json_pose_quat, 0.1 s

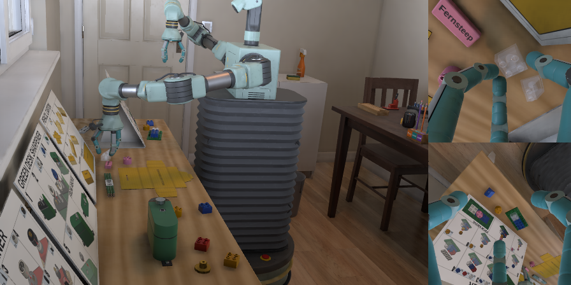R 334 -353 326, 0 1 -100, -38 92 1, 83, tips 0 -50 147, 43 24 147, -43 25 147. L 595 231 35, 0 0 -100, 98 -22 0, 26, tips 0 43 146, 9 -5 147, -9 -5 147. Base. Camera 526 1922 598, -18 -94 -29, -98 17 7
{"right": {"position": [0.334, -0.353, 0.326], "rotation": [0.002, 0.194, -0.981, -0.004], "gripper": 0.083, "thumb": [0.000, -0.050, 0.147], "index": [0.043, 0.024, 0.147], "middle": [-0.043, 0.025, 0.147]}, "left": {"position": [0.595, 0.231, 0.035], "rotation": [0.001, -0.782, -0.624, 0.000], "gripper": 0.026, "thumb": [0.000, 0.043, 0.146], "index": [0.009, -0.005, 0.147], "middle": [-0.009, -0.005, 0.147]}, "base": [0.000, 0.000, 0.000]}

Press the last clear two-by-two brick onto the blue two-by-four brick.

{"right": {"position": [0.334, -0.353, 0.327], "index": [0.043, 0.025, 0.147], "middle": [-0.043, 0.024, 0.147]}, "left": {"position": [0.595, 0.230, 0.023], "rotation": [0.000, -0.782, -0.624, 0.000]}}
